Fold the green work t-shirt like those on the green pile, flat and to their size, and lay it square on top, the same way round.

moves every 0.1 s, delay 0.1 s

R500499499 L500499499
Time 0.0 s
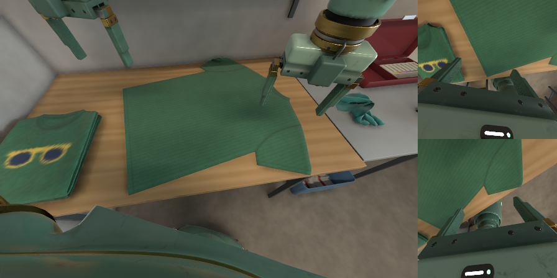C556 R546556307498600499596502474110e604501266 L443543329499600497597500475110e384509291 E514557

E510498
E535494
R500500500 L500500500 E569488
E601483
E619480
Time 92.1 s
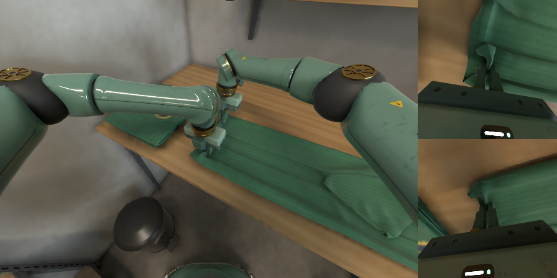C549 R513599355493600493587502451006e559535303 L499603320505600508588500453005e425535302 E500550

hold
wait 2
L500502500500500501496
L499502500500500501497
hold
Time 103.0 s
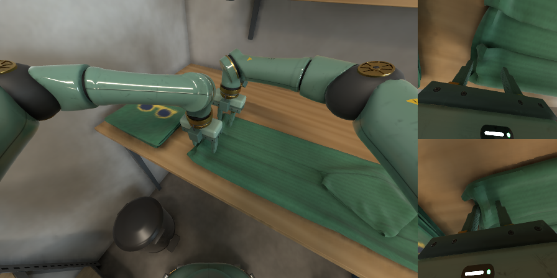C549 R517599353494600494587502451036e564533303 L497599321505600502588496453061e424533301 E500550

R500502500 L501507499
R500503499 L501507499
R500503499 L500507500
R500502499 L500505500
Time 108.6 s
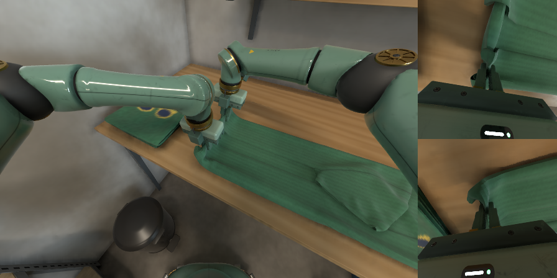C549 R517591353496600502587505451008e569527302 L500594320511599513588497453008e422530301 E500550

R510476494506500500500 L511476494510499502500
R511476493506500500500 L512476493509499502500
R512476492506500500500 L512476492508500501500
R514477492506500501500 L513477492508500501500e515482498
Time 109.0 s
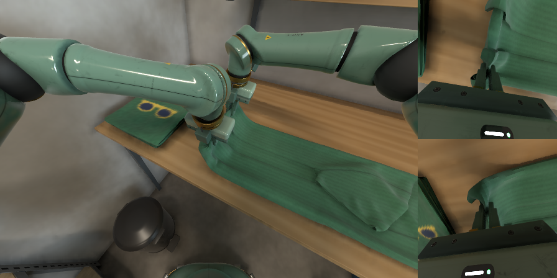C549 R522582350496599512587509452008e578520299 L505584317508596526589505454008e428520300 E500550

R514477491506500501500 L514478492508500501500
R514478491506500501500 L515478492508499502500
R513479491506500500500 L514479493508499501500
R511484493504500500500 L511484494506500501500
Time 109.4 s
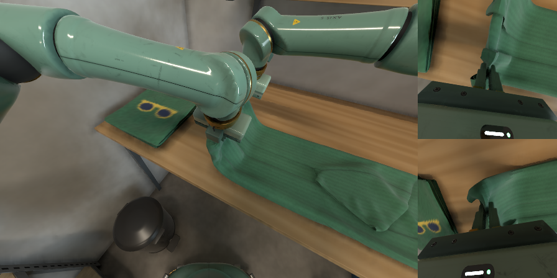C549 R527573347494598521587515453008e588515295 L511575314506593537589512456007e435512299 E500550

R508489496503500500500 L507490495504500500500
R504494498 L504495498
R501498499
hold
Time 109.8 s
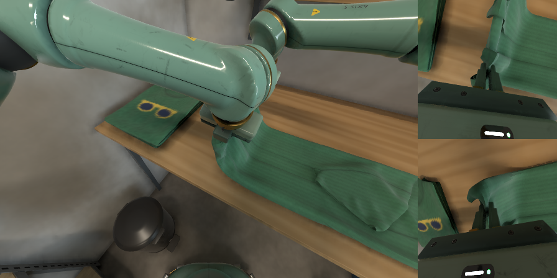C549 R530570346494597523587516453008e591513293 L513572313506591540589514456007e438509298 E500550

hold
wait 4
B499498500
B496493500
B493486500
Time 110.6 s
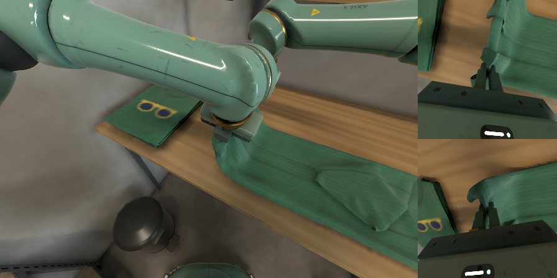C550 R530570346495597523587516453008e591513293 L513573313506591540589513456007e438509298 E500550

L501499498 B489479500
B486473500
B483468500
B481463500
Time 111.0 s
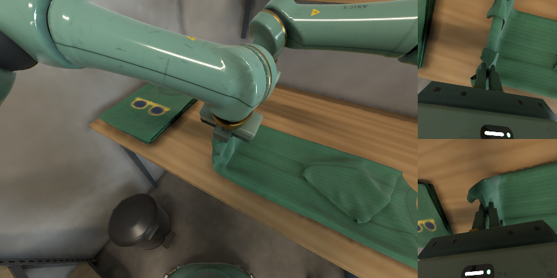C549 R530570346495597523587516453008e591513293 L513572313506591540589514456007e438509298 E500550

B479458500
B477455500
B475452500
B473449500
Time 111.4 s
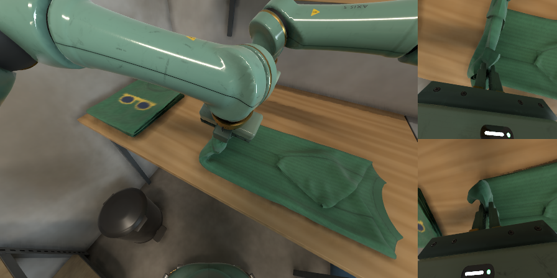C549 R530570346495597523587516453008e591513293 L513573313506591540589514456007e438509298 E500550

B473448500
B473448499
B473448499
B474450500
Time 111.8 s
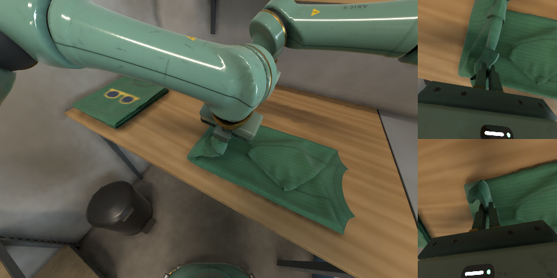C549 R530570346494597523587516453008e591513293 L513573313506591540589514456007e438509298 E500550

B475452500
B477455500
B479458500
B481463500
